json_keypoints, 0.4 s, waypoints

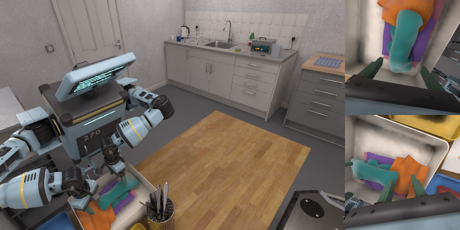R 394 -217 883, 2 15 -99, 51 -85 -12, 44. L 333 -62 879, 0 0 -100, -100 -3 0, 100. Base. Camera 996 -297 1651, -60 59 -54, 72 70 -4
{"right": {"points": [392.1, -235.0, 1001.6, 377.9, -189.8, 886.8, 410.9, -244.2, 879.2]}, "left": {"points": [332.1, -61.5, 998.9, 272.5, -63.9, 878.6, 392.9, -59.9, 879.2]}, "base": [0.0, 0.0, 0.000]}

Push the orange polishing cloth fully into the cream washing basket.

{"right": {"points": [405.6, -226.7, 1001.6, 395.3, -187.4, 884.8, 416.2, -243.6, 879.5]}, "left": {"points": [333.5, -49.2, 1010.1, 273.7, -51.7, 889.9, 394.1, -47.6, 890.3]}}
